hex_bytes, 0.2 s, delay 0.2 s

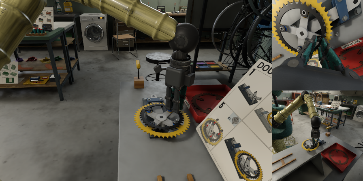R 138 346 521, 0 100 0, 66 0 75, 17. Base. Camera 1312, 0 48 87, 100 0 0

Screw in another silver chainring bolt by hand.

81184F7FF7EF7EF25CD97800800800
